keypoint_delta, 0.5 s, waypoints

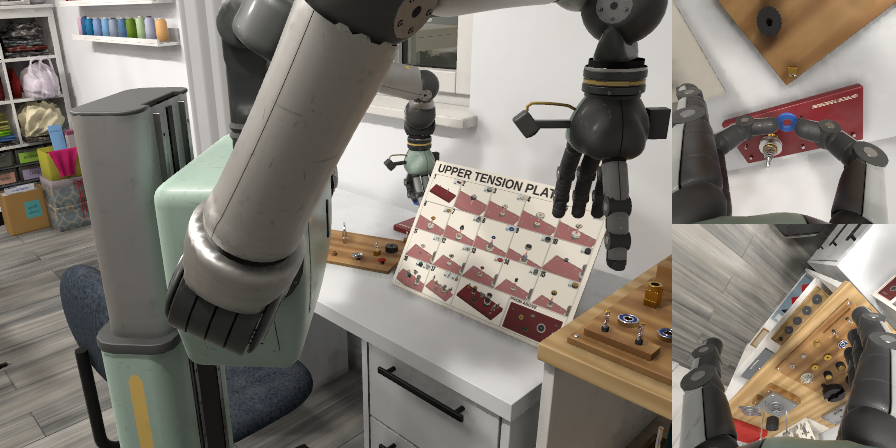R 280 253 629, 0 100 0, 11 0 99, 126, tips 0 -75 145, 23 74 147, 0 74 147, -23 74 147. L 192 511 1470, -1 100 -1, -32 0 95, 14, tips 0 19 128, 23 -87 142, 0 -13 130, -23 -91 139. Base. Camera 629, -1 35 94, 100 4 0

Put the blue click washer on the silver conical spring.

R500500500500500499500500499 L592499511506499487497500513t500498499i500495496m500504498r500499499
